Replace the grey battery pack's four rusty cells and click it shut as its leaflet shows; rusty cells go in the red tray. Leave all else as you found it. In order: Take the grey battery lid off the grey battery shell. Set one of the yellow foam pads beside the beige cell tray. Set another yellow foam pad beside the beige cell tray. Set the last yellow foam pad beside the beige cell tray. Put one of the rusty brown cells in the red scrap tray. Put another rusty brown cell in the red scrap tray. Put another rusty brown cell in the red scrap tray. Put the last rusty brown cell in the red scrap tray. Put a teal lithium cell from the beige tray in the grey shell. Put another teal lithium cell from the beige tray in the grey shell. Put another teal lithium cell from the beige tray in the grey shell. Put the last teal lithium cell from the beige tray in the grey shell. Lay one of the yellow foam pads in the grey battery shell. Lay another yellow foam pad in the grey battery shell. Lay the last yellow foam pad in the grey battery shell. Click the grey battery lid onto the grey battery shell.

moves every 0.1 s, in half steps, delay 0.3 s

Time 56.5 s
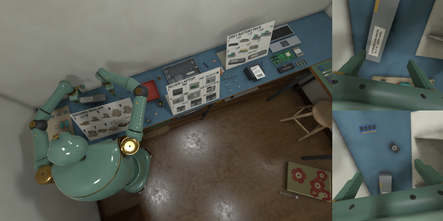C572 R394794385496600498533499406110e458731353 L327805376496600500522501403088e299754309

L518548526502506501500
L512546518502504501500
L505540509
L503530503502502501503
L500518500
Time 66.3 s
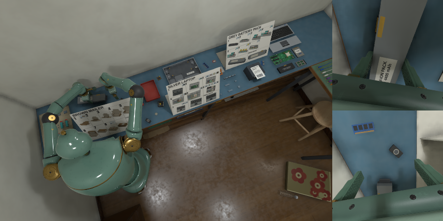C572 R394809385496600498533499406110e452727352 L333830384496600501515501401059e313752318

R481512493e493520512 L510494487502494501500e491490494
R478516491500500500480e490526513 L516494482502492501500e487490495
R474518490e488530515 L516496481500490500500
R471518491500500500481e486528514 L517496483498490499500
R473516492e481520510 L517494483500492500500e495492496
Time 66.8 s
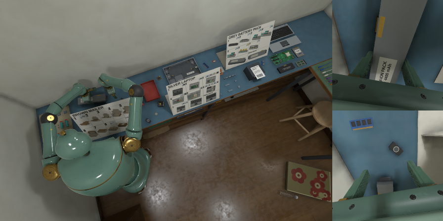C572 R390812384496600497533499406061e450731354 L335829381495600501520502402059e312750317

R474518490502498501482 L518494481500492500500e491496496
R476524490 L517498479501490498500e492496499
R480524492500500500496 L516498482501490498500e493494497
R484524492 L517498483500490500500e496498499
R487530490500500500497 L520500482498490499500e499500502
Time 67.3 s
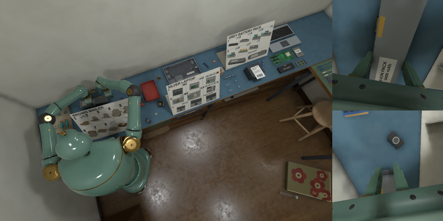C572 R382819382497600498534499406020e445737357 L340829376496600501530502405059e310748316

R490530494 L516500487500494500500e497500501
R491528496 L511502489500496500500e496504500
R493522495 L506502490500496500500e496508500
R495516496 L503506493e495512502
R497508497
